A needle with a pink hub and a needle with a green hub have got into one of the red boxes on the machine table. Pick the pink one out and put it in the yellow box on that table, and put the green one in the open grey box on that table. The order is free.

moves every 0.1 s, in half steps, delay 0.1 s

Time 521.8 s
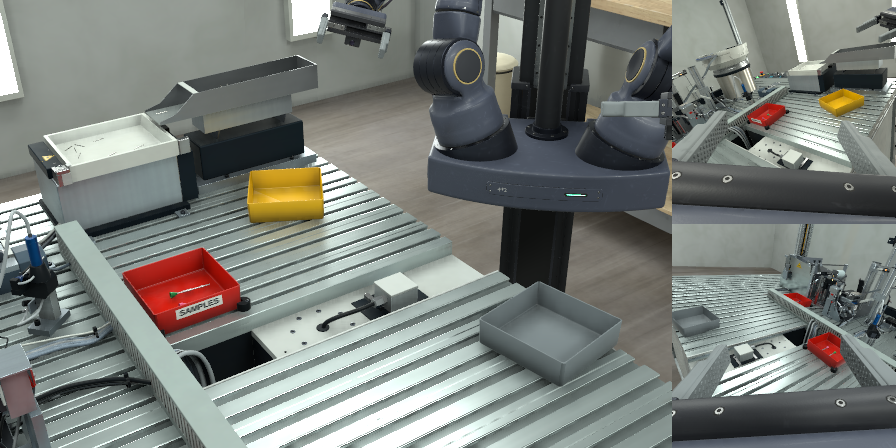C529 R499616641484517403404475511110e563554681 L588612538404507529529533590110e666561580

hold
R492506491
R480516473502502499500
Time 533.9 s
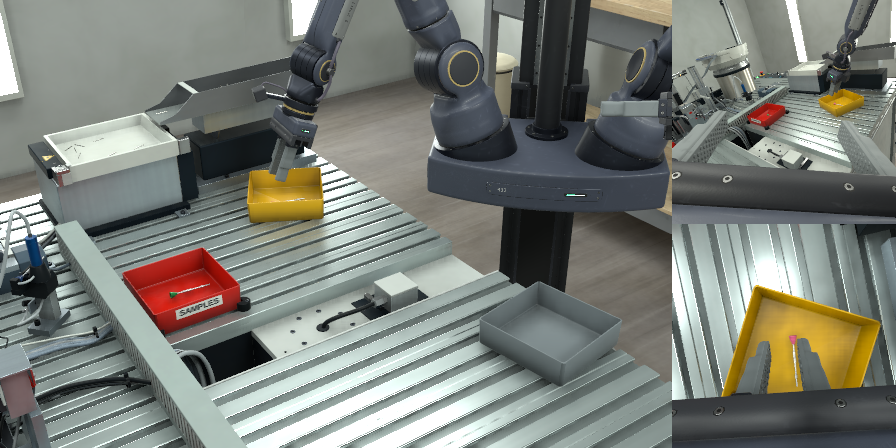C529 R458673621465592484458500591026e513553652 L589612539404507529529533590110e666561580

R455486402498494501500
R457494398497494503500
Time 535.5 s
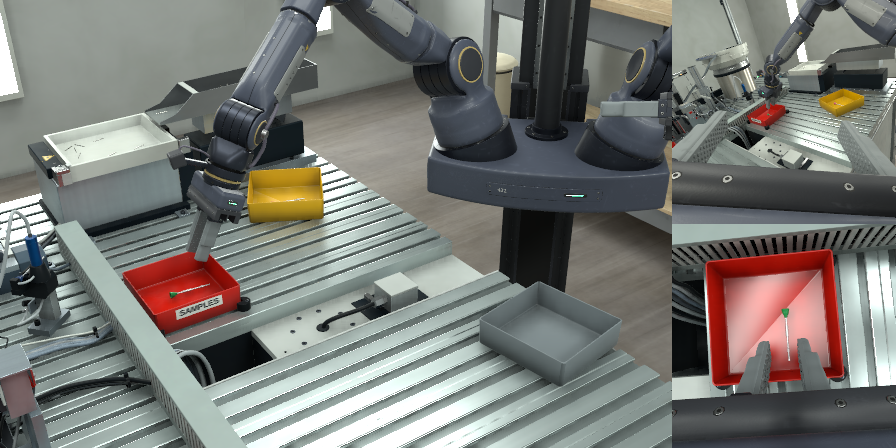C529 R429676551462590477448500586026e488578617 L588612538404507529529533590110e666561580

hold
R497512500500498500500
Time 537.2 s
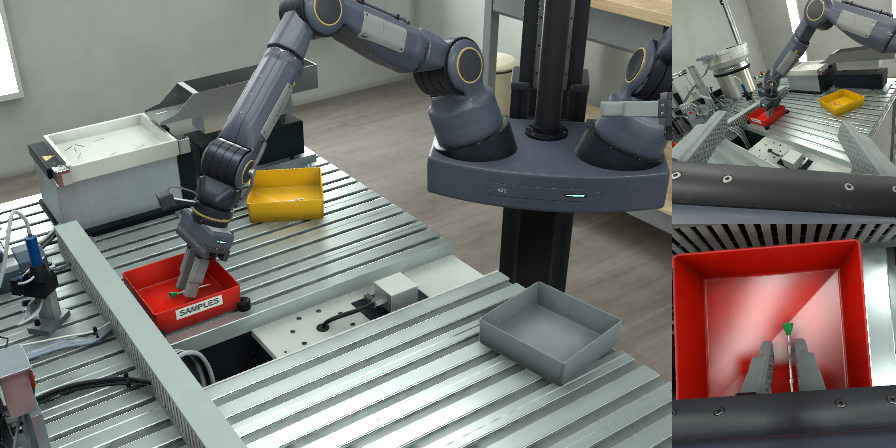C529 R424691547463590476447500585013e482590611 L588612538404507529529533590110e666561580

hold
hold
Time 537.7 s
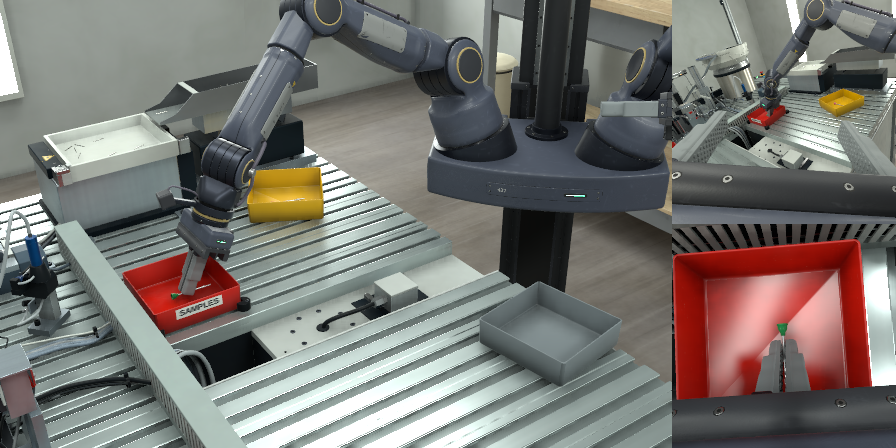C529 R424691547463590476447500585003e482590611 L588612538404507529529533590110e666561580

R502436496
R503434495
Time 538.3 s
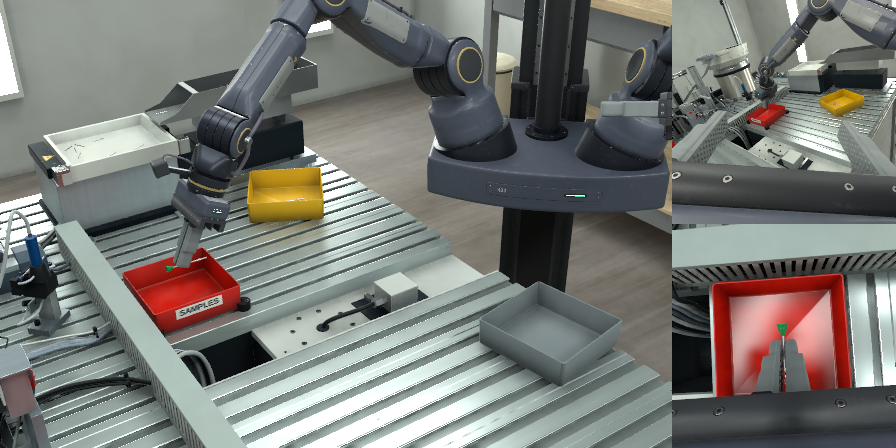C529 R424676546463590476447500585003e484584615 L588612538404507529529533590110e666561580

hold
hold
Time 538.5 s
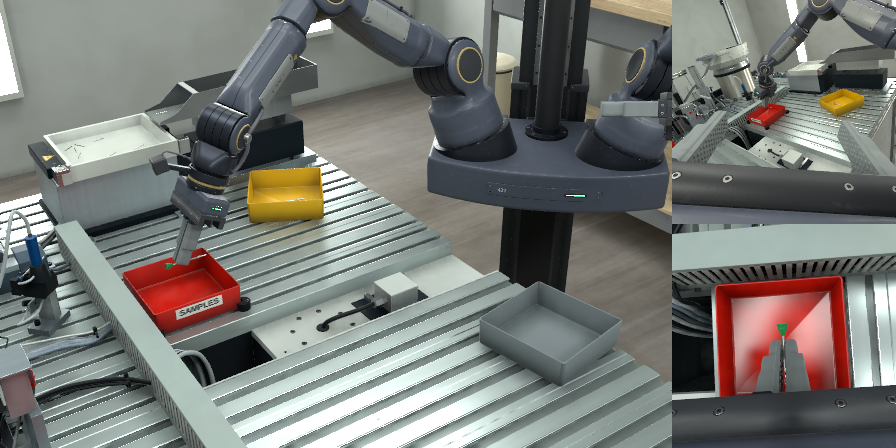C529 R424675546463590476447500585003e484583615 L588612538404507529529533590110e666561580

R523496494
R550492485500498500500
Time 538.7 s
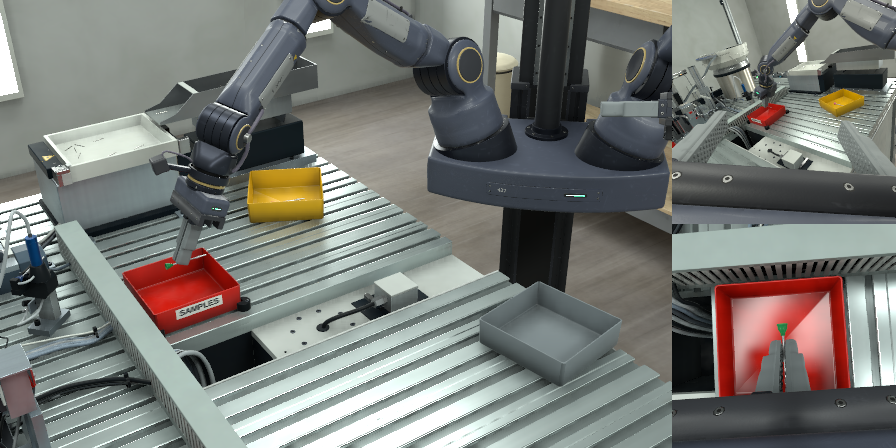C529 R424675546463590476447500585003e484583615 L588612538404507529529533590110e666561580

R582490476501492502500
R603492471501488502500
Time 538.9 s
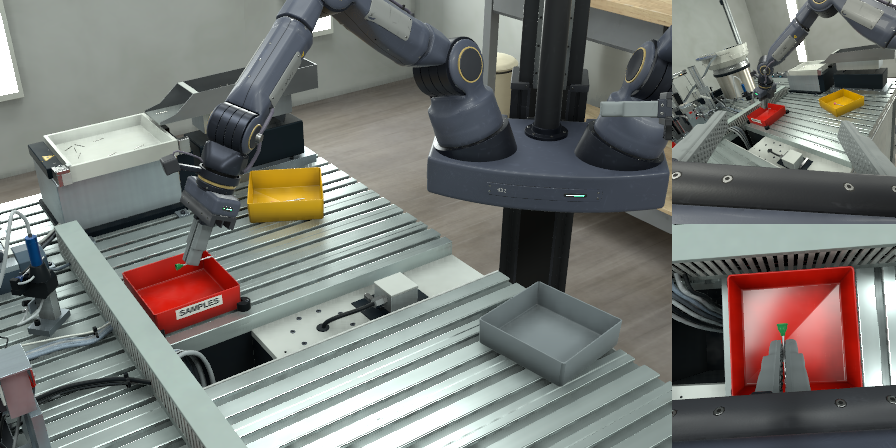C529 R433674543463590476445500583003e488579614 L588612538404507529529533590110e666561580

R611488470500484500500e545462486
R615484469500478500500
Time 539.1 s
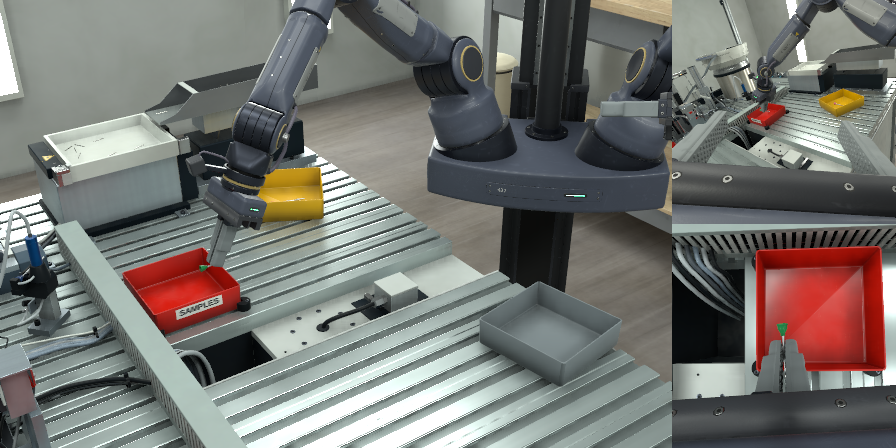C529 R442674540464590474442500581003e491577613 L588612538404507529529533590110e666561580

R615484469500476500500
R615488466502474499500
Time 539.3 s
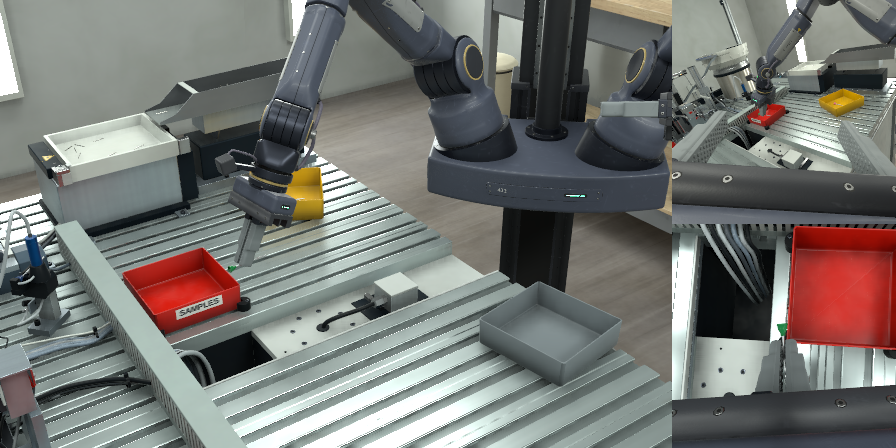C529 R453672537466590471435500576003e495573612 L588612538404507529529533590110e666561580

R615490466502474499500
R615488469502476499500
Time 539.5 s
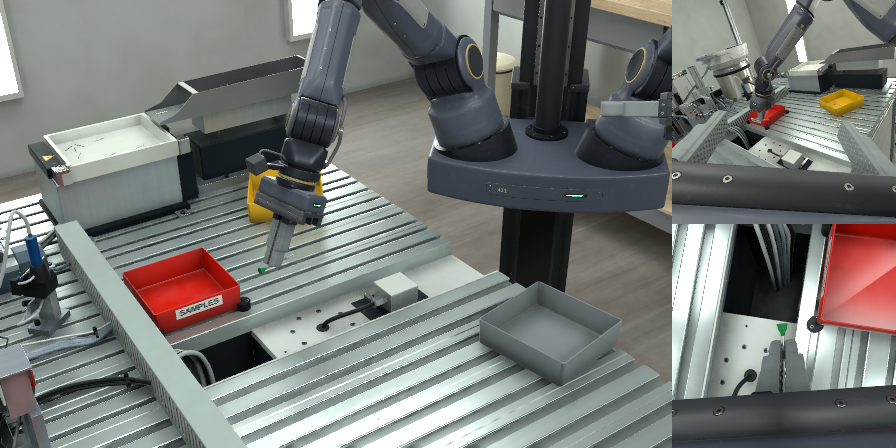C529 R465671534469590469428499569003e499571612 L588612538404507529529533590110e666561580

R615488469499476498500
R617490465499476498500
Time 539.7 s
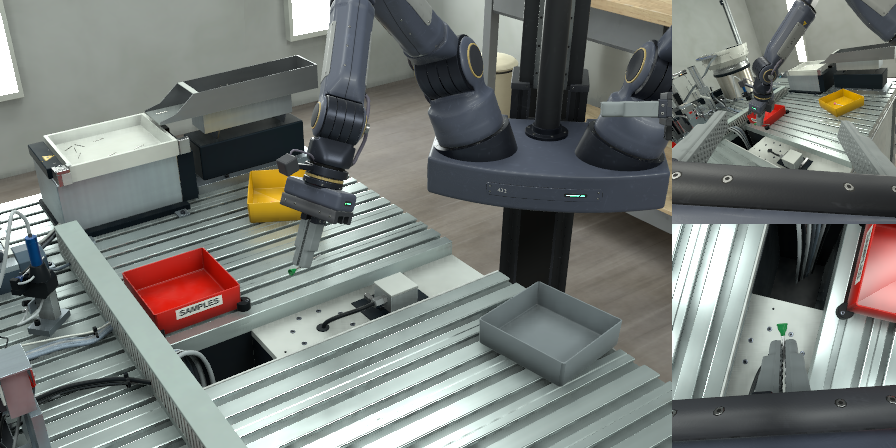C529 R481670529473590466421500561003e504568610 L588612538404507529529533590110e666561580

R612494466500476500500
R611496467502476499500
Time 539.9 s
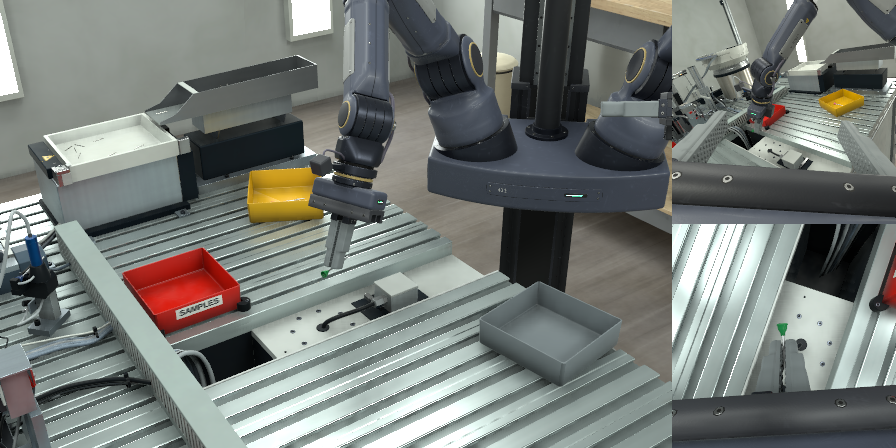C529 R490669526475590464417500556003e506567609 L588612538404507529529533590110e666561580

R612498469502474499500
R614498468500474500500e537500469
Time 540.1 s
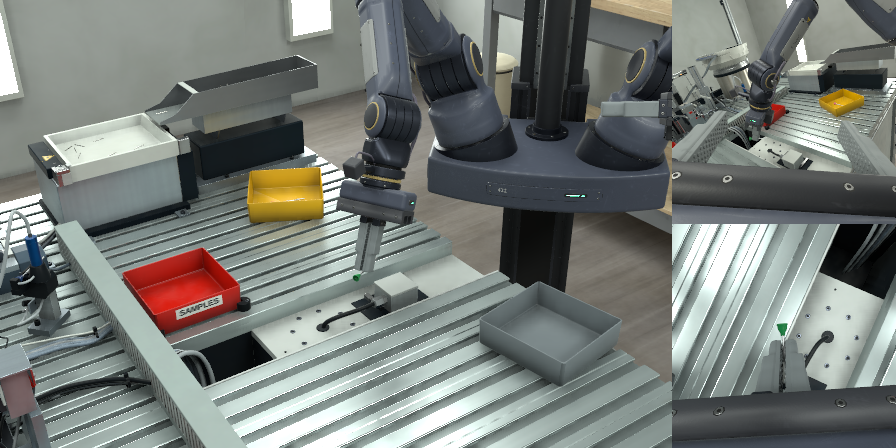C529 R501669523479590462412500548003e509567607 L588612538404507529529533590110e666561580

R617498468500476500500
R615500466500476500500
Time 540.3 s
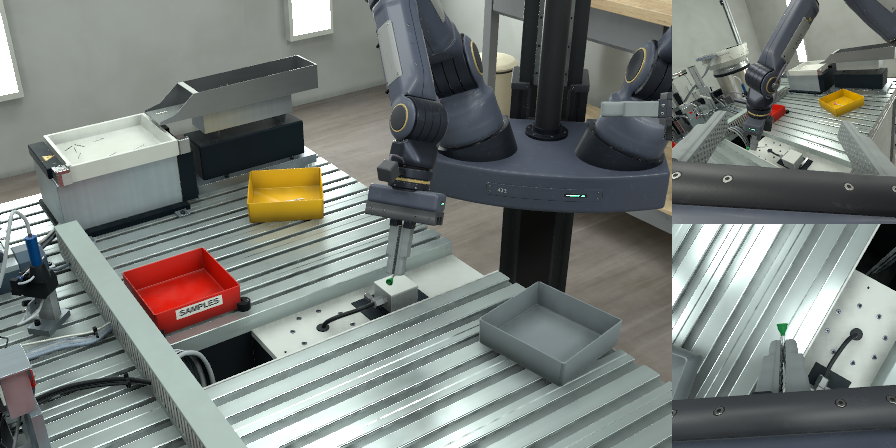C529 R513669520482590461408499540003e512567604 L588612538404507529529533590110e666561580

R617500465499476498500
R615502466499476498500
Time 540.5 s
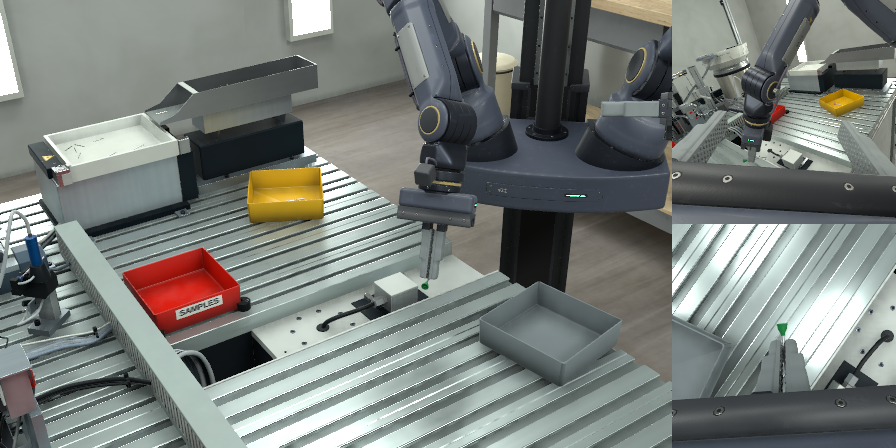C529 R529669515487590459404500529003e518568598 L588612538404507529529533590110e666561580

R620502465500474500500
R617504465500474500500
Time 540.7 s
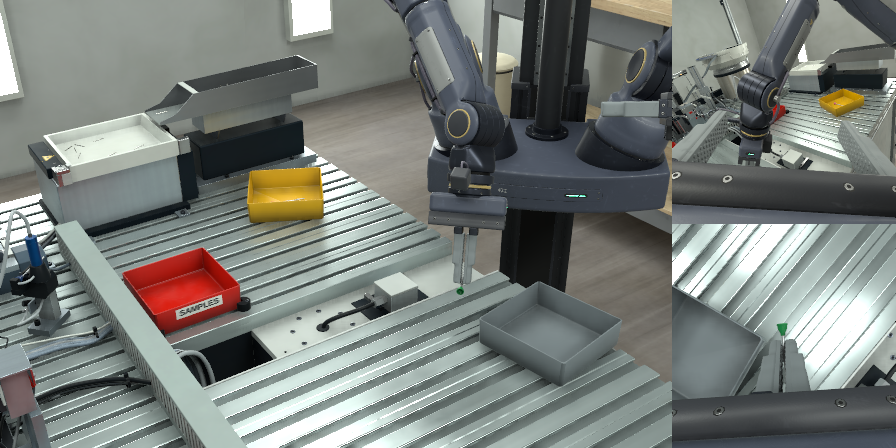C529 R541670511491590458402500520003e522570594 L588612538404507529529533590110e666561580

R617510465500478500500
R614520468499482498500
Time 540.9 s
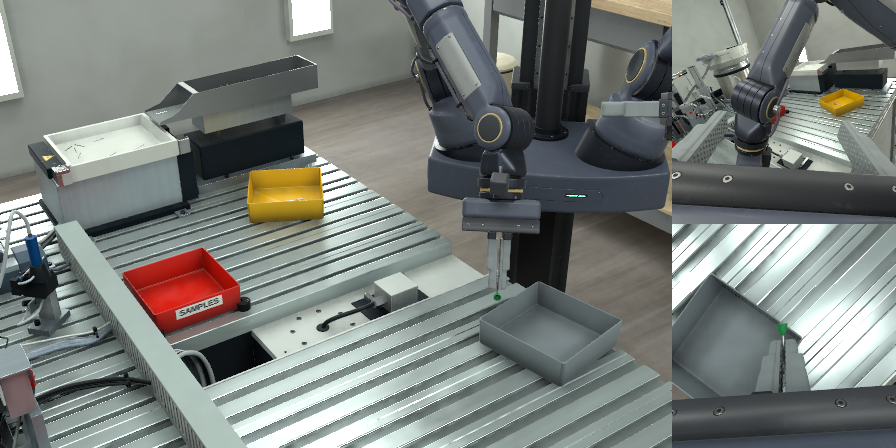C529 R550670508494590458401500514003e524571592 L589612538404507529529533590110e666561580

R596544475499488498500
R573566481499492498500
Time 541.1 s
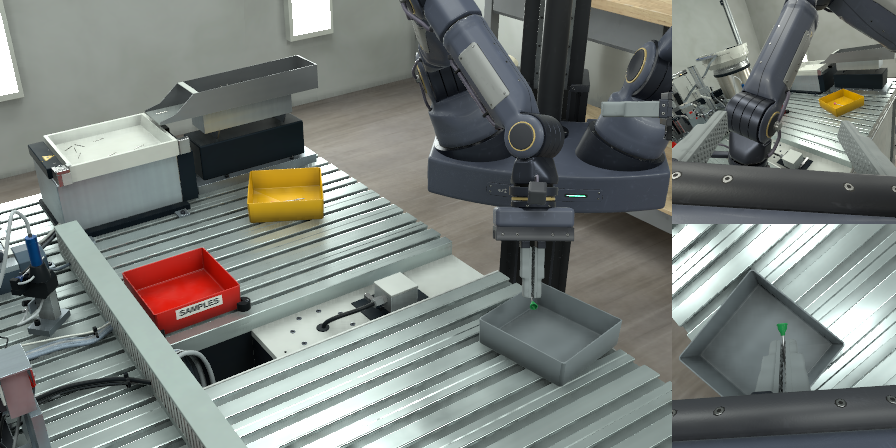C529 R564675505497590457400500507003e532577584 L589612538404507529529533590110e666561580

R538574489e545542460
R510564497e531532472
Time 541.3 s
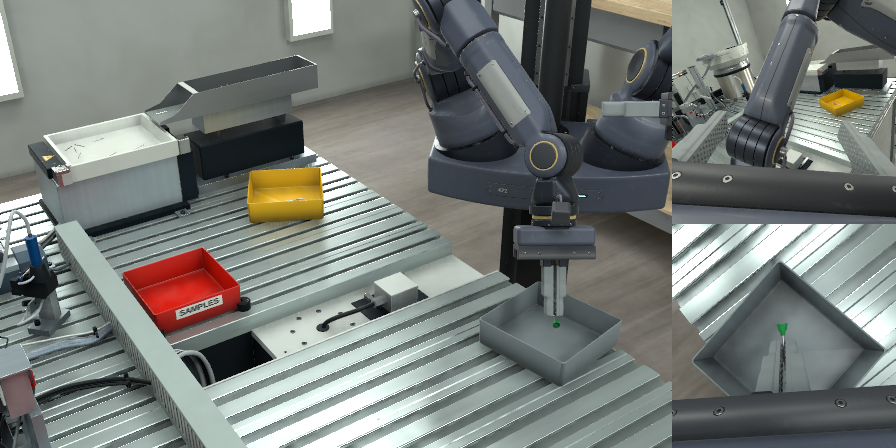C529 R569681503498590457400500506003e535579582 L589612538404507529529533590110e666561580

R497546503e516522482
R497530505500500500500e508516488
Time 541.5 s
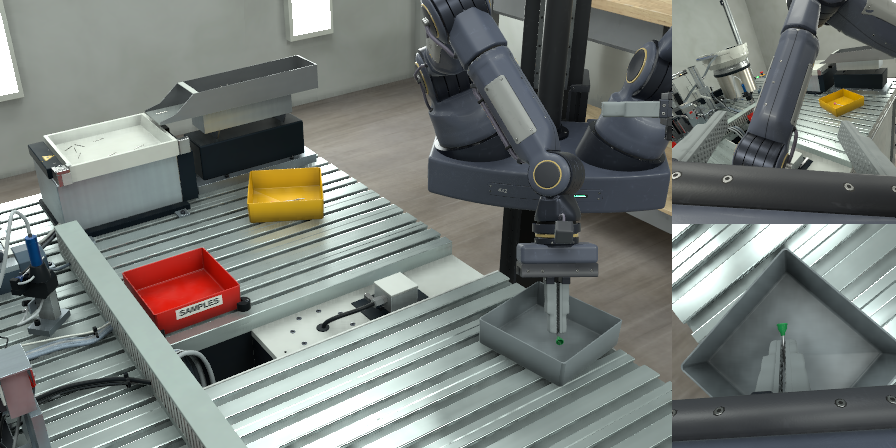C529 R569688503498590457400500506003e539584578 L589612538404507529529533590110e666561580

R498514504e503510495
Re500506497
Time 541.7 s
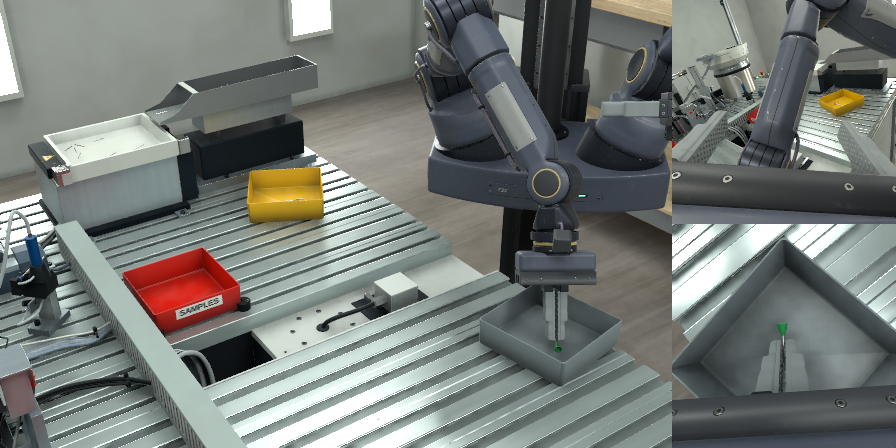C529 R569690503498590457400500506003e540584577 L589612538404507529529533590110e666561580

hold
hold
hold
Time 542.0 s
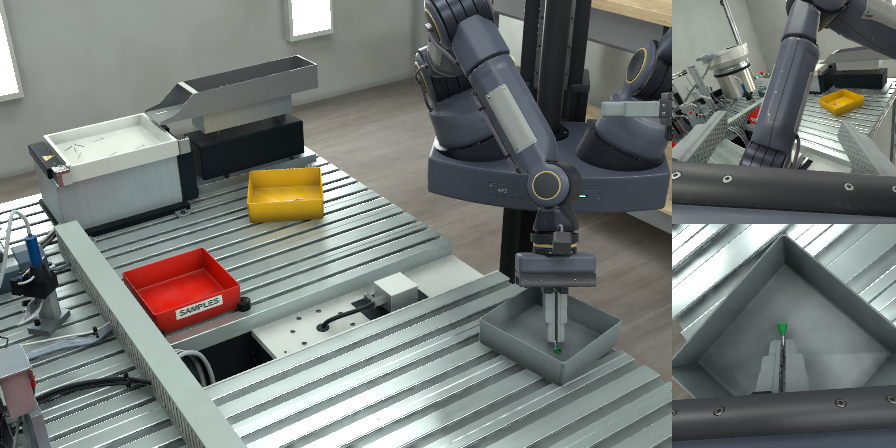C529 R569690503498590457400500506003e540585577 L589612538404507529529533590110e666561580

hold
hold
R497498503
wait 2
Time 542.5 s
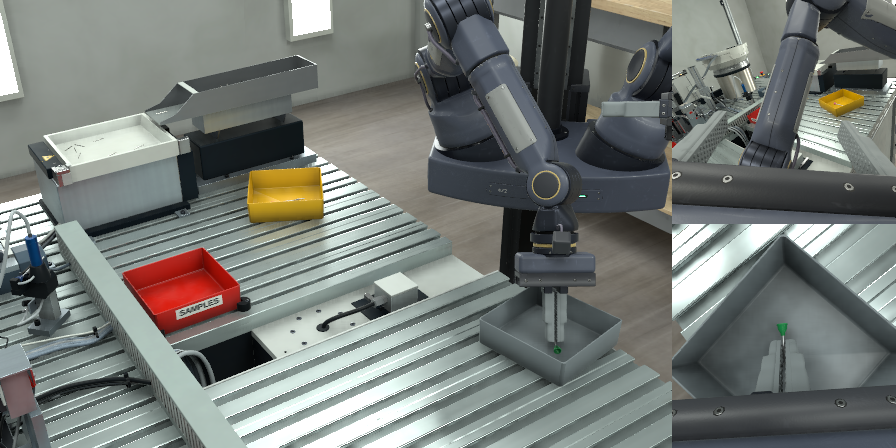C529 R569690503498590457400500506003e540585577 L589612538404507529529533590110e666561580

hold
R500500503500500500523
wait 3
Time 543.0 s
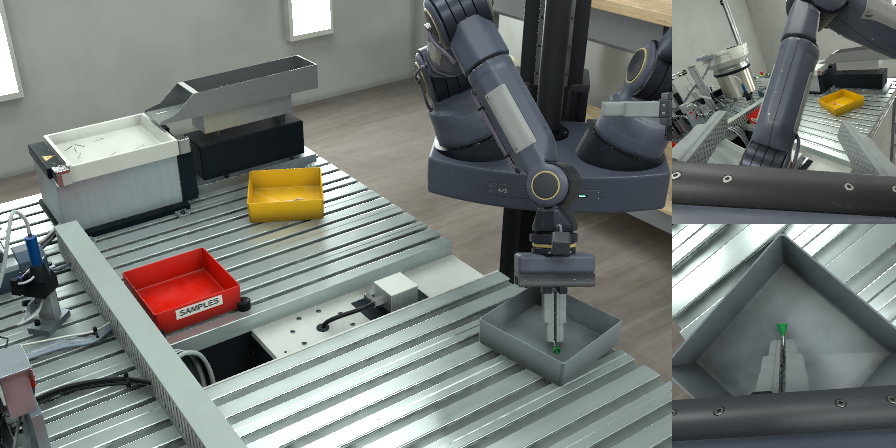C529 R569690503498590457400500506004e540585577 L589612538404507529529533590110e666561580

hold
hold
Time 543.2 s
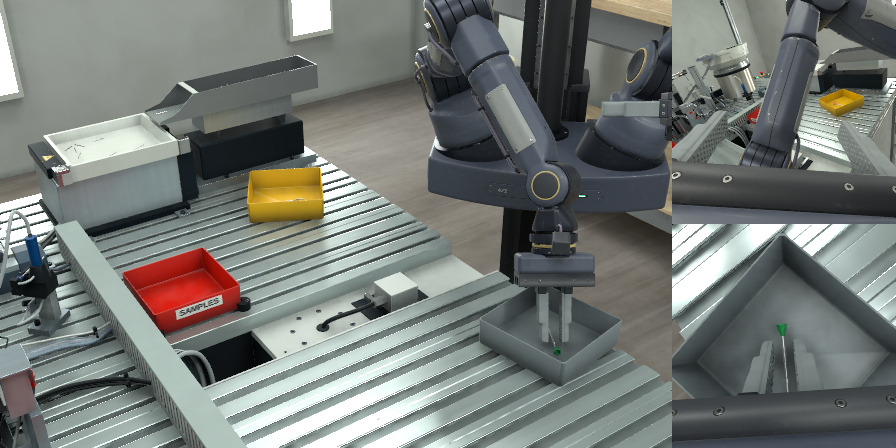C529 R569691503498590457400500506026e540585577 L589612538404507529529533590110e666561580

R498484501500500500530
R497460500
